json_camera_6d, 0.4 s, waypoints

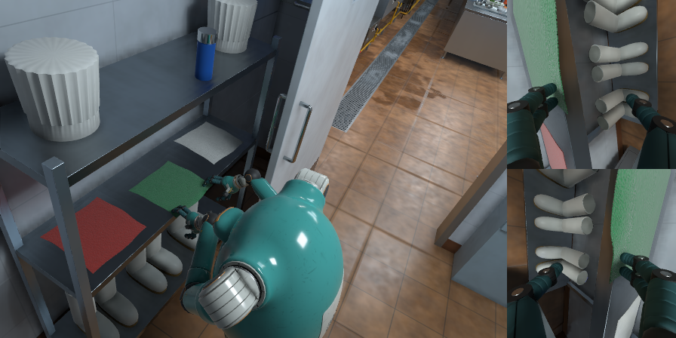R -190 102 1684, -79 29 54, -54 -75 -38, 84, tips 0 -51 145, 12 49 146, -12 50 147. L -300 225 1522, -63 12 77, 36 92 15, 101, tips 0 60 145, 12 -58 147, -12 -58 147. Camera 1950, 18 -75 -64
{"right": {"position": [-0.190, 0.102, 1.684], "rotation": [-0.292, 0.593, -0.751, -0.537, -0.751, -0.385], "gripper": 0.084, "thumb": [0.000, -0.051, 0.145], "index": [0.012, 0.049, 0.146], "middle": [-0.012, 0.050, 0.147]}, "left": {"position": [-0.300, 0.225, 1.522], "rotation": [0.690, -0.370, 0.622, 0.356, 0.922, 0.152], "gripper": 0.101, "thumb": [0.000, 0.060, 0.145], "index": [0.012, -0.058, 0.147], "middle": [-0.012, -0.058, 0.147]}}

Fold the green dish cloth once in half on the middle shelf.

{"right": {"position": [-0.188, 0.095, 1.677], "rotation": [-0.285, 0.595, -0.752, -0.518, -0.756, -0.401], "gripper": 0.081, "thumb": [0.000, -0.052, 0.145], "index": [0.012, 0.049, 0.147], "middle": [-0.012, 0.047, 0.147]}, "left": {"position": [-0.298, 0.217, 1.516], "rotation": [0.690, -0.370, 0.622, 0.340, 0.924, 0.173], "gripper": 0.098, "thumb": [0.000, 0.060, 0.146], "index": [0.012, -0.056, 0.147], "middle": [-0.012, -0.056, 0.147]}}
